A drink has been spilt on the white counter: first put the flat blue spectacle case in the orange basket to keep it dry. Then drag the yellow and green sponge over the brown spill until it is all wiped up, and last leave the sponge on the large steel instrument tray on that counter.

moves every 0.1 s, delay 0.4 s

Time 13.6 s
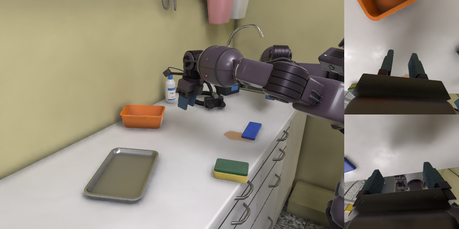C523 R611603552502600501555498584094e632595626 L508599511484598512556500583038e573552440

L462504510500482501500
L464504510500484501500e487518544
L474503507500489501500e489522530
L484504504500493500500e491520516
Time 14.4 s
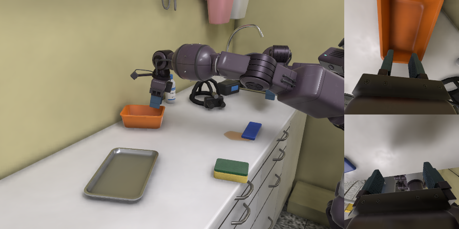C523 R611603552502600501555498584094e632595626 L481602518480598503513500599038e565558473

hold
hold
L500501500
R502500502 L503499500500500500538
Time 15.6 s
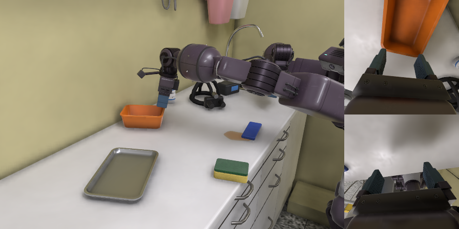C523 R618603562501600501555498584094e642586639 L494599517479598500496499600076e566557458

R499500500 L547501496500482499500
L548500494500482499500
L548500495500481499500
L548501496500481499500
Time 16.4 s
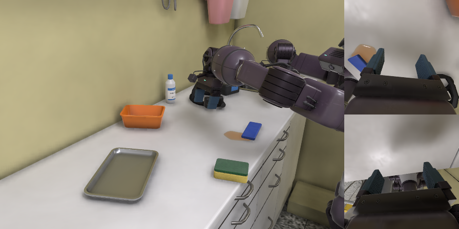C523 R621603567502600501555498584094e648581645 L536599513482598489444499583076e572557436

L548501496500481499500
L548504496499482499500
L544513497499485499500
L537522497500488499500
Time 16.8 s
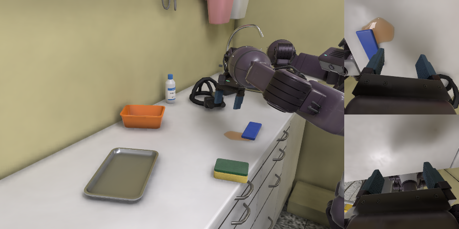C523 R621603567502600501555498584094e648581645 L557599511486598485423498564076e574558432

L526525498500493499500
L515521499
L506512500e497504501
hold
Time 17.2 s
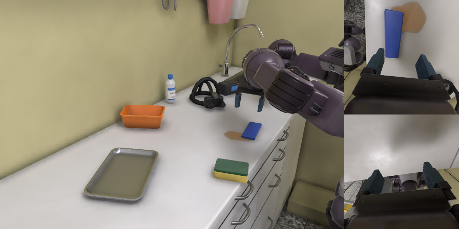C523 R621603567502600501555498584094e648581645 L576605509489598482411498545076e575558431

hold
hold
hold
hold
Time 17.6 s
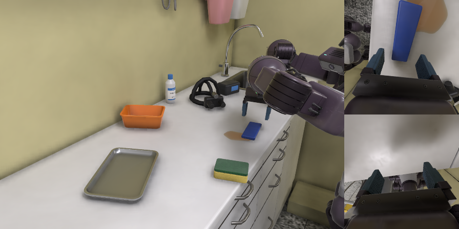C523 R621603567501600501555498584094e649580645 L580610508490598482410499543076e574559431

L501511502
L501522503500501500500
L501525502
L501520500
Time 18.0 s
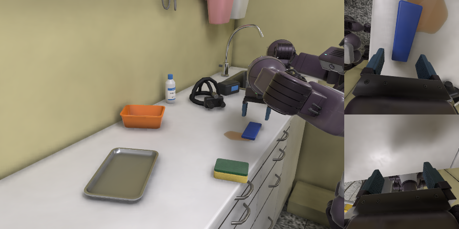C523 R621603567502600501555498584094e649580645 L580610508490598482410499543076e574559431

L501511500
hold
hold
L500500500500500500462
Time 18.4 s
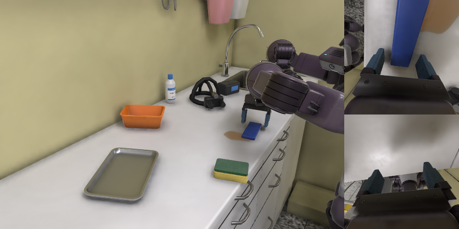C523 R621603567502600501555498584094e649580645 L580620509490598482410499544076e573560433

hold
hold
hold
hold
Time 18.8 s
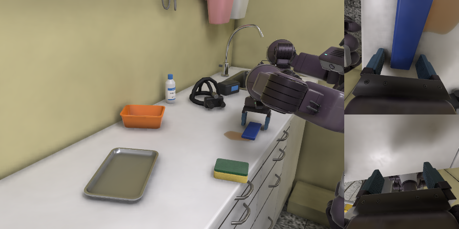C523 R621603567502600501555498584094e649580645 L580621509490598482410499544076e572560434

hold
L500498500
L500490500
L499480500
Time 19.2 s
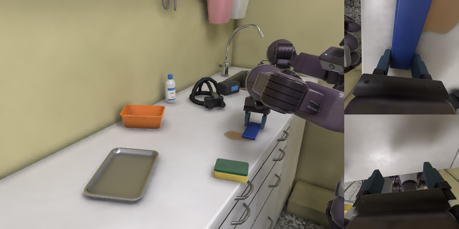C523 R621603567502600501555498584094e649580645 L580621509490598482410499544049e572560434

L495471501
L491467502
L487472503
L485480503
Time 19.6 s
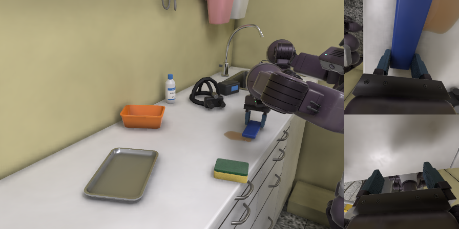C523 R621603567502600501555498584094e649581645 L580616509490598482410499544049e573559433

L490490501500500500500
hold
hold
hold
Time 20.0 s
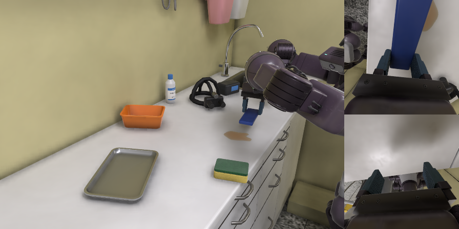C523 R621603567502600501555498584094e649580645 L575605510490598482410499544049e574557432

L488498501500504500500
L475495501500509500500
L463493502500514500500
L456492503500517500500
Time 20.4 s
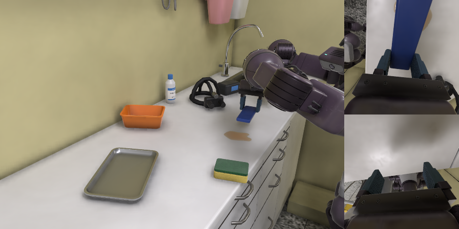C523 R621603567502600501555498584094e649581645 L574604510490598482410499544049e574557432

L453492504500518501500e497501506
L452494504500518501500e496501507
L452497503500518501500
L453497503500518501500
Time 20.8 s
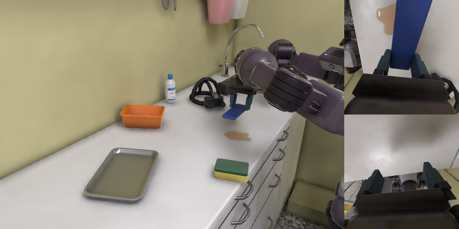C523 R621603567502600501555498584094e649580645 L559601512488598485420500560049e574557433

L454498503500518501500
L454500504500518500500
L454500504500519500500
L454500504500519501500
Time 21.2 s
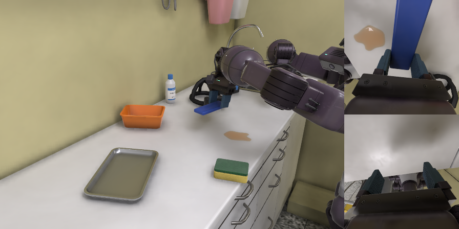C523 R621603567501600501555498584094e649580645 L539599513484598488440499580049e572557436

L454500504500518501500
L453501504500518501500
L451502504500518501500
L449503505500518501500
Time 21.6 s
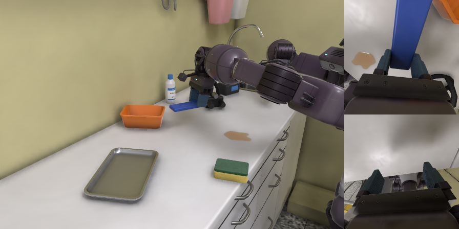C523 R621603567502600501555498584094e649580645 L518599515482598493464500593049e570555443

L449504505501517501500
L453505505501515501500
L463505504500511501500
L473504504500508501500e493517531
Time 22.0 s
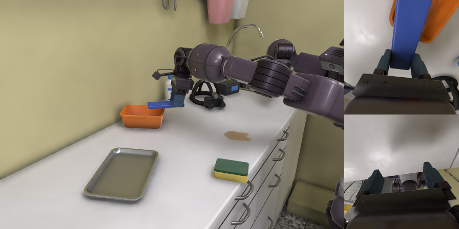C523 R621603567502600501555498584094e649580645 L497600517480598498491500600049e567556456

L485502502e496513517
hold
hold
hold
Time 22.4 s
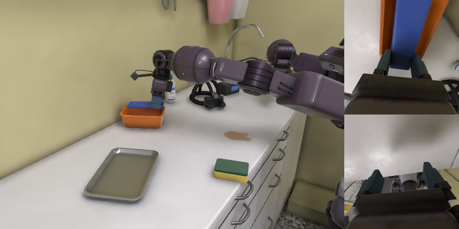C523 R621603567501600501555498584094e648581645 L481601519480598503509499600049e564562473

hold
hold
L500500500
hold
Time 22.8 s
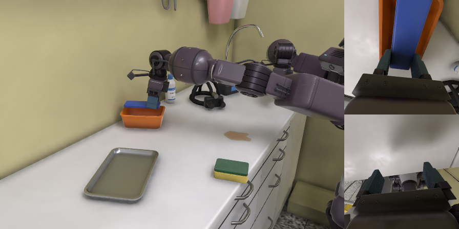C523 R621603567501600501555498584094e648581645 L479601519480598503509499600049e563563474

hold
hold
hold
L502506501500502500500
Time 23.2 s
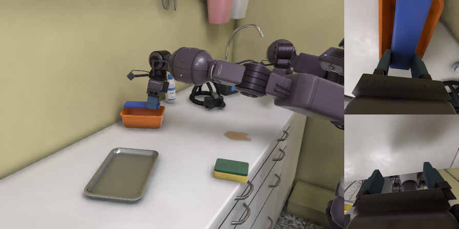C523 R621603567502600501555498584094e648581645 L479602519480598503509499600049e563563474

L504513502
L503519501500501500500
L501522500
L500523500
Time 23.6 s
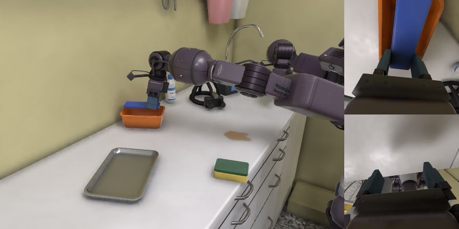C523 R621603567502600501555498584094e648581645 L480603519480598503510499599049e563563474

L500522500
L500520500
L500516500500500500515
L500509499500500500513
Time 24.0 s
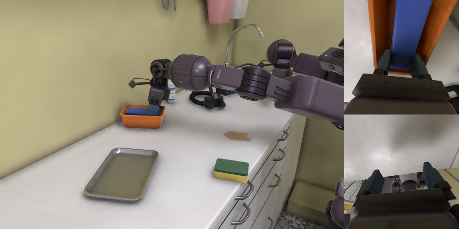C523 R621603567502600501555498584094e648581645 L480612519480598503511499599049e562566471

hold
L500500500
hold
hold
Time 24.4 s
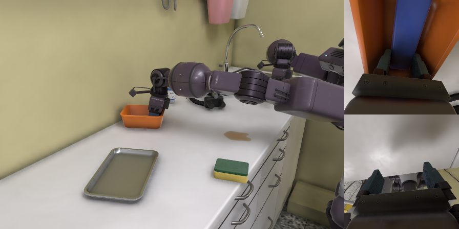C523 R621603567502600501555498584094e648581645 L480619519480598503511499599049e562568470

hold
hold
hold
hold
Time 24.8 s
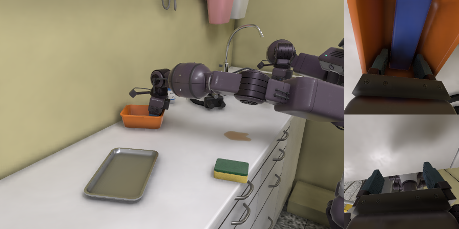C523 R621603567502600501555498584094e648581645 L480619519480598503511499599062e562568470

L500499500
hold
hold
hold
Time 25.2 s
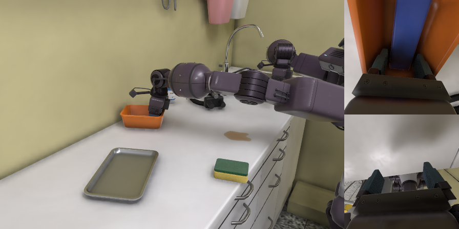C523 R621603567502600501555498584094e648581645 L480619519480598503511499599062e562568470

L502488500
L504474500500500500524
L506462498
L508457496
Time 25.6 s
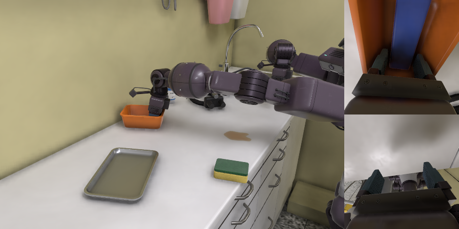C523 R621603567502600501555498584094e648581645 L480619519480598503511499599062e562568470

L512463490500501500500
L516472482500502500500
L520484470500502501500
L525493462500502501500
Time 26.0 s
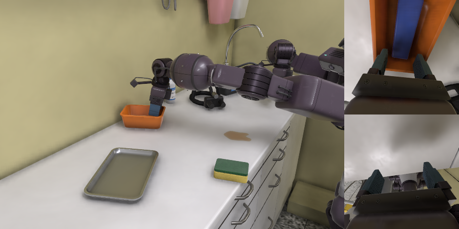C523 R621603567502600501555498584094e648581645 L483604518480598503511499599070e564562468

L528498458500502501500
L529500457500503501500
L529501456500503500500
L529501456500503500500
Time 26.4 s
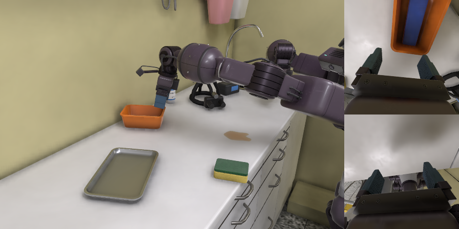C523 R621603567502600501555498584094e648581645 L491596506478598504514499599086e568558449

L529500457500502500500
L529500457500502500500e521529457
L528500457500503501500e523530461
L528499457500503501500e525531465
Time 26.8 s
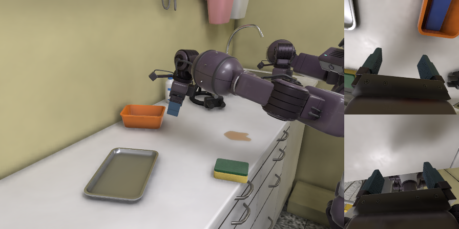C523 R621603567502600501555498584094e648581645 L504595487477597505519499598086e575566425

L528501456500502500500e526532468
L527501456500502500500
L528499455500503501500
L529500455500503501500e531524475
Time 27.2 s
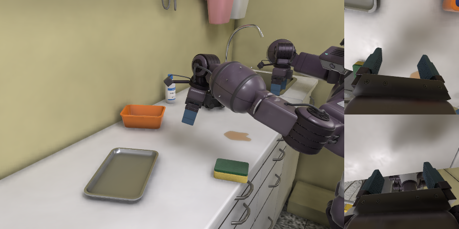C523 R621603567501600501555498584094e649580645 L516595469475597507522499597086e584580407

Re501498501 L528503456500502500500e538512474
L528505457500502500500e544501474
L525514463500502500500e547494475
L519521470500502500500e543495480
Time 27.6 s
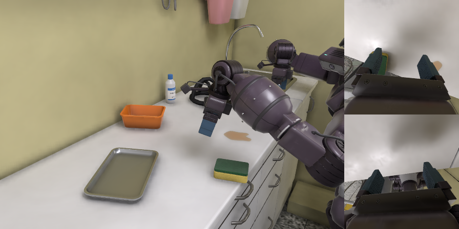C523 R621603567502600501555498584094e649580645 L528595449474596508526499596086e597593395

L513522479e530502487
Re500501499 L508519489
L504512496
R499502501
